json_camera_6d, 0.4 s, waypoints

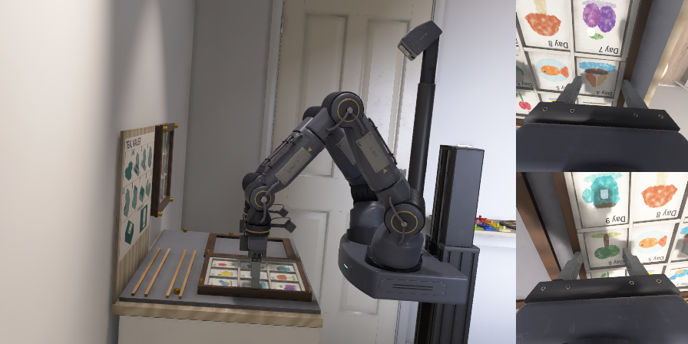R -15 259 1604, -5 100 7, 3 7 -100, 73. L -8 282 1413, -6 99 16, 3 16 -99, 73. Base. Camera 1332, 8 -99 -11
{"right": {"position": [-0.015, 0.259, 1.604], "rotation": [0.998, 0.046, 0.036, 0.032, 0.072, -0.997], "gripper": 0.073}, "left": {"position": [-0.008, 0.282, 1.413], "rotation": [0.998, 0.049, 0.040, 0.032, 0.164, -0.986], "gripper": 0.073}, "base": [0.000, 0.000, 0.000]}

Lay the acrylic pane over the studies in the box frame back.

{"right": {"position": [-0.014, 0.260, 1.600], "rotation": [0.996, 0.071, 0.046, 0.042, 0.059, -0.997], "gripper": 0.072}, "left": {"position": [-0.007, 0.282, 1.417], "rotation": [0.997, 0.070, 0.044, 0.031, 0.177, -0.984], "gripper": 0.072}, "base": [0.000, 0.000, 0.000]}
